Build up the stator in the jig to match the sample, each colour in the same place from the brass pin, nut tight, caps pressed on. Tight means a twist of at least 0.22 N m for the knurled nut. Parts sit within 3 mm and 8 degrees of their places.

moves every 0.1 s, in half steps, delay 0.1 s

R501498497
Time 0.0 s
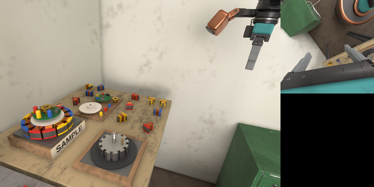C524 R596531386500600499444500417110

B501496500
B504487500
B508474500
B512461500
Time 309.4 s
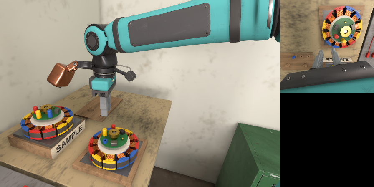C524 R476575374500600499503499400029

R488512606500450500497
R488514606500450500500
R489514603500450500500
R489514603501452502500
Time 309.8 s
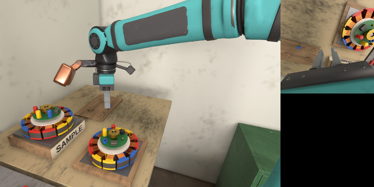C524 R474577389501600499527499404026

R489514603503452501500
R488514606503452501500
R487516604502452499500
R490526594500458500504
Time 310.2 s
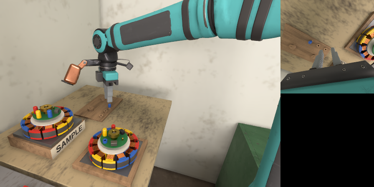C524 R472580405500600499551499414026

R491538581500468500500
R495548558500480500497
R498548537502490499500
R497542520
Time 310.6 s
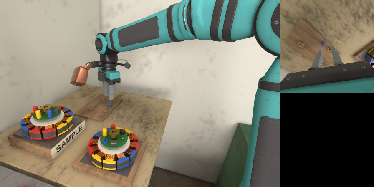C524 R470586418500600499565499424027

R500532511
R500522506
hold
R500506500
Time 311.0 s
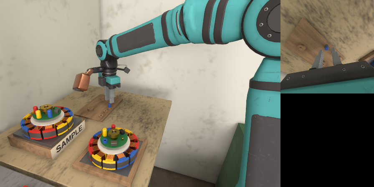C524 R470591420501600500566499425027

hold
hold
hold
hold
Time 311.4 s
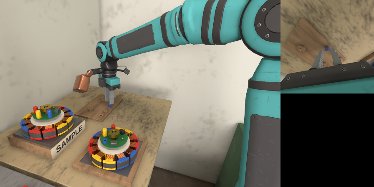C524 R470592420501600500566499425027

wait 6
R500502500
R500508500
R500516500
R499520498
R499520498
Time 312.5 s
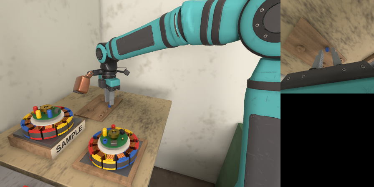C524 R470594420501600500566499425027

R500518500
R502512499
R502508499
hold
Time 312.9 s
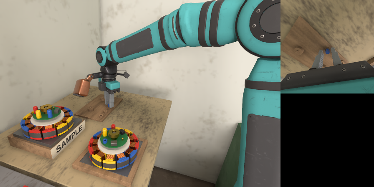C524 R470597420501600500566499425027

hold
R501500497500500500473
hold
R501498497
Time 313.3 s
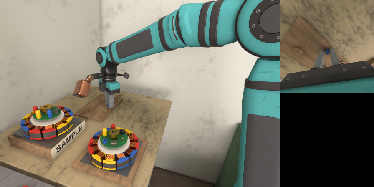C524 R470597420501600500566499425012

hold
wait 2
R501486497
R501472497
R501450497
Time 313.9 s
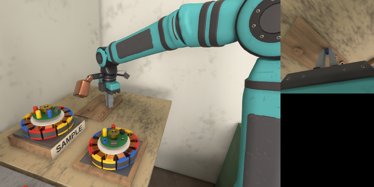C524 R470596420501600500566499425012

R502434493
R503426469
R508426439
R512440409
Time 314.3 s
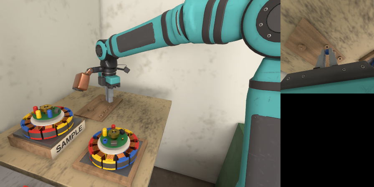C524 R470586417501600500566499425012

R514454389
R517468379
R517472375
R519474374
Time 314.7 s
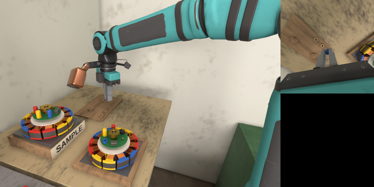C524 R472580402501600500566500425012

R517474375
R519474374
R520474376
R520472376
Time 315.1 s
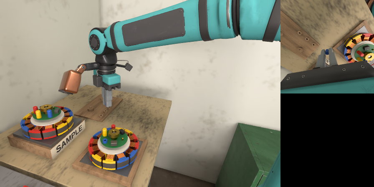C524 R474577382501600500566500425012

R520474376
R520476376
R520480376
R520492387
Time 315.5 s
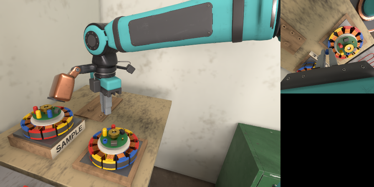C524 R477573363501600500566500425012

R519506400
R515518423
R508524445
R506526465
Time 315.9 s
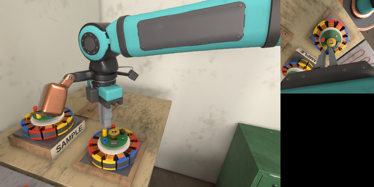C524 R480574347501600500566500425012

R502524482
R501518491
R500512496
R501506497
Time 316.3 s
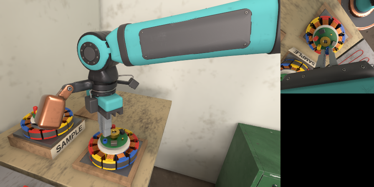C524 R480578345501600500566499425012

hold
hold
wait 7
R502500499
R501502497
